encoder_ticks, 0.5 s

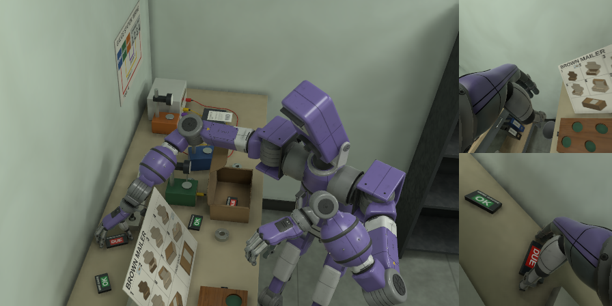R joints 108 79 -114 81 62 -31 59, 500 -548 16, 6 8 -99, 84 -54 0, 94, tips 15 -8 124, 21 101 125, 4 101 125, -12 101 122. L joints 100 33 -41 124 56 -93 43, 487 39 378, 33 -18 -93, -82 44 -37, 40, tips 15 -19 125, 21 -74 125, 4 -74 125, -12 -75 121. Torso joints 457. Base. Camera 1267 471 1425, -64 -45 -62, -61 79 5
3277,2951,750,2969,2757,1701,2715,94,15,-8,124,21,101,125,4,101,125,-12,101,122,3189,2423,1587,3459,2688,986,2542,40,15,-19,125,21,-74,125,4,-74,125,-12,-75,121,457,0,0,2048

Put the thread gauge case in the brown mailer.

3309,2980,776,2973,2876,1688,2489,94,15,-8,124,21,101,125,4,102,125,-12,102,122,3189,2422,1586,3458,2688,986,2542,40,15,-19,125,21,-74,126,4,-74,125,-12,-75,121,457,0,0,2048
